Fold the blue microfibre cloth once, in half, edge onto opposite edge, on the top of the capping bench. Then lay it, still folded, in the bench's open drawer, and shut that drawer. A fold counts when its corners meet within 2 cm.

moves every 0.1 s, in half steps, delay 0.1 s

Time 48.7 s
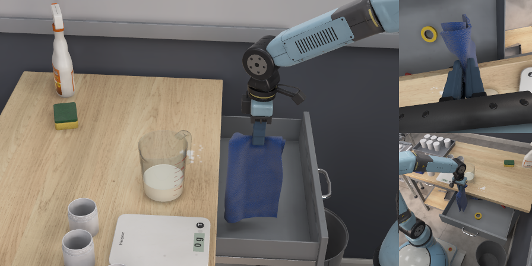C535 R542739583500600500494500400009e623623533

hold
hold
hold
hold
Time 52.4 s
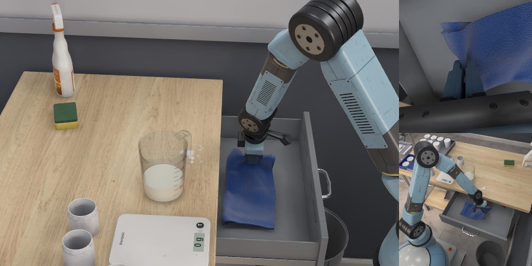C535 R545794636502591540495540409009e564647554

R502532544510498500500
R503526540510500500500
R504524534508500500500
R502514519
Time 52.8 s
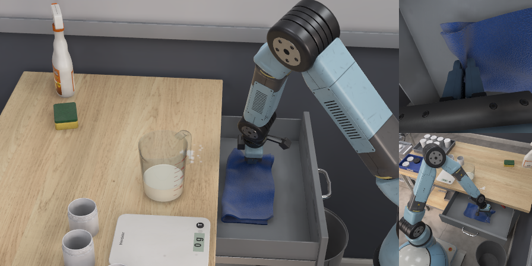C535 R545800644503589546495546411009e555655557

hold
R500496500502500500500
hold
hold
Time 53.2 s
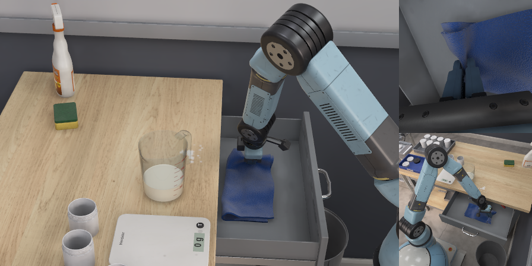C535 R546801645503588547495547412009e554656557

R502504509
R503512515
R502514517
R501510515500500500531
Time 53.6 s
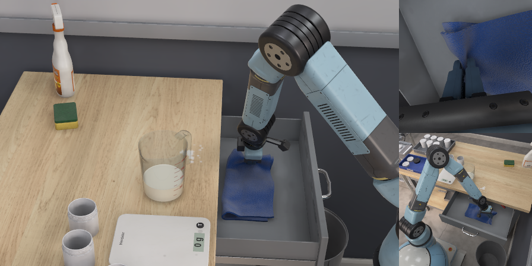C535 R546803648503588547495547412009e553658560

hold
R501498504
hold
R502496500
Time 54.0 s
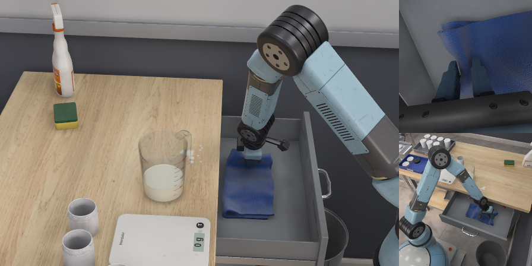C535 R546804649503588547495547412031e553658562

hold
hold
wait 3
R499472485494494501500
R500448467485486501494
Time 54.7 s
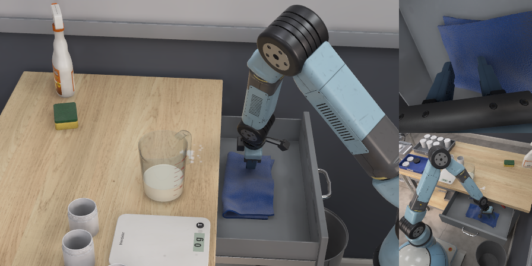C535 R545803648502589546497546411040e555656562

R508438440480474499500
R513454417477460494500
R520470400479452493500
R522488396479448493500
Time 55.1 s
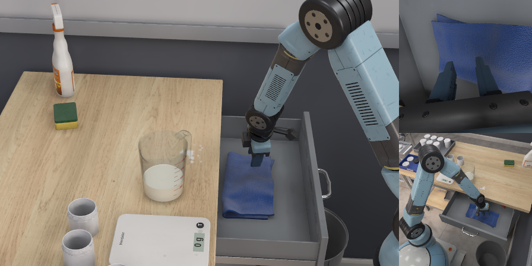C535 R548793632495595532521532408034e579641564

R523498392479446493500
R527502393481446493500
R524508397483450494500
R522516407485458494500
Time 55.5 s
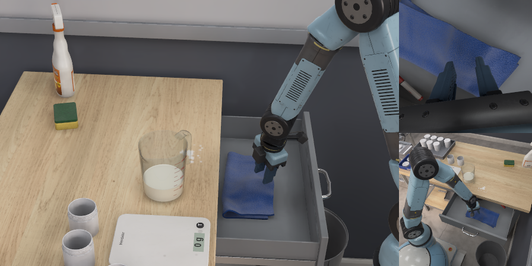C535 R553794611491598517555519419034e594636567

R516526424488472497500
R512536441492484498500
R506542456
R506538466
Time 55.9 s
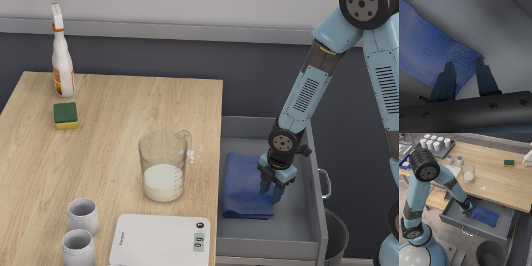C535 R555801598491599511566514426034e591638569

R505522481500500500500
hold
hold
hold
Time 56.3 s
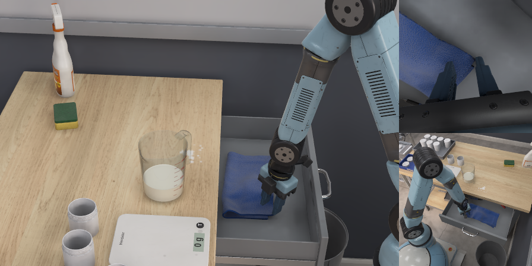C535 R556804595491599511566514426034e587639569

hold
R500512500
R500526498
R499528498
R500520500500500500488
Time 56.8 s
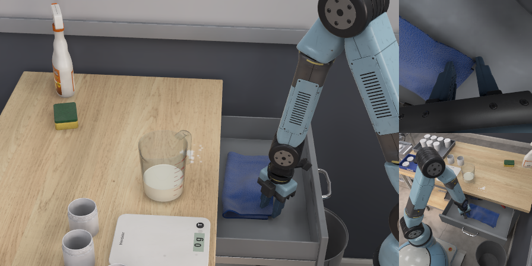C535 R556808595491599510566514426034e582642570

R497510503
R494502509500500500490
R491496510500500500490
R491496510500500500490
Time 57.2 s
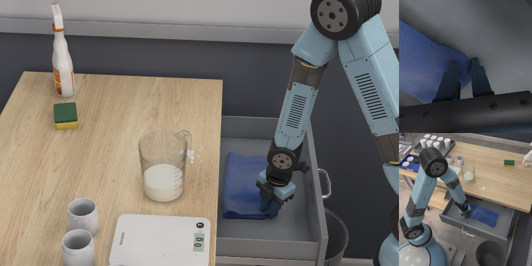C535 R554810597491599510566514426021e580643571

R492496508500500500490
R494496507500500500494
R497498503500500500494
hold
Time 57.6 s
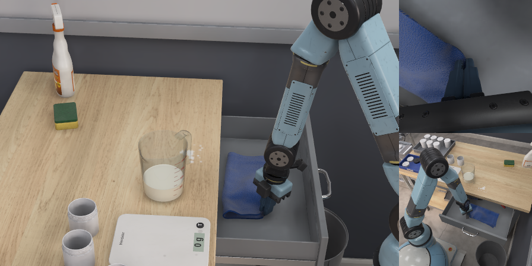C535 R553809598491599510566514426005e580644572

R502498500
hold
R502498500500500500490
R500498500
hold
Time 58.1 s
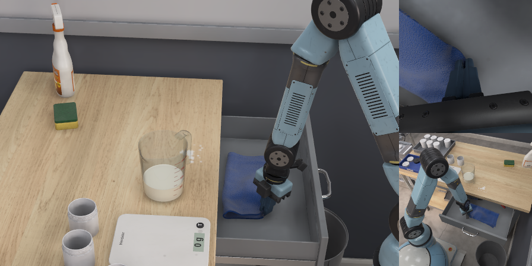C535 R553809598491599511566514426004e580644572

R500490500
R498478500
R493472494497500497500
R488474489493500494500
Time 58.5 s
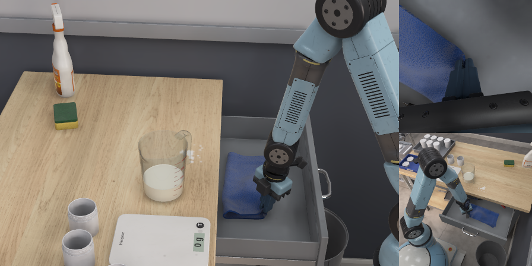C535 R552806597492599510566513426004e584642571

R484480488488500489500
R483490484485500486500e512506527
R485496486486500489500e502510525
Re499506514
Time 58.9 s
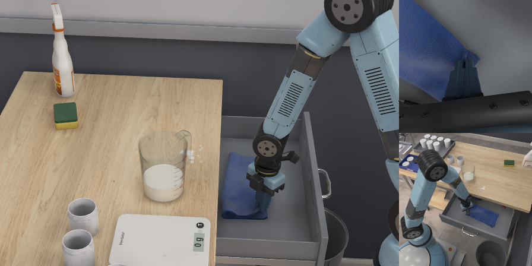C535 R549804595500600501567501426004e587642575

R500498498496500499500
hold
hold
hold
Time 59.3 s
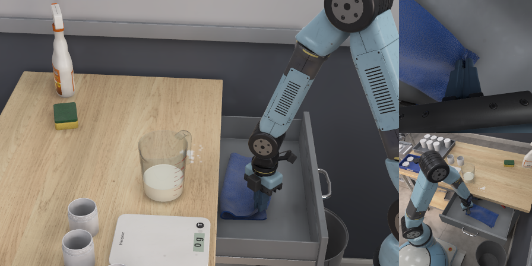C535 R549804594500600500567500426004e588642577

hold
R502498500
R501498502
hold
R502498500
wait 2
R500504502509500506500
R500510502516500512500
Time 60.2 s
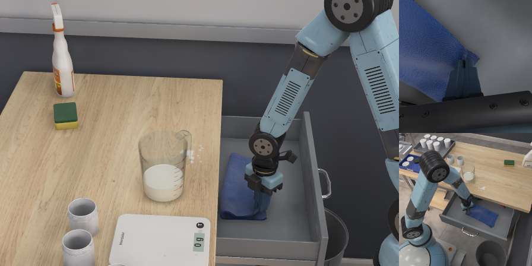C535 R549804595500600500567501426004e587642576

R500512500519500517500
R500508502517500516530
hold
R500498500505500503500
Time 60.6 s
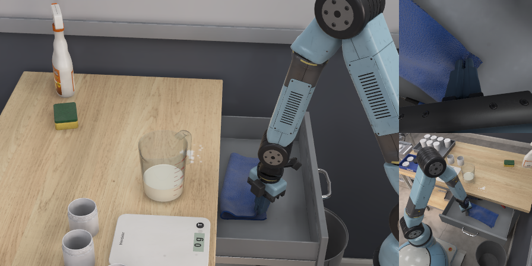C535 R549807595489599512566516427012e580642567

R501496502
hold
hold
hold
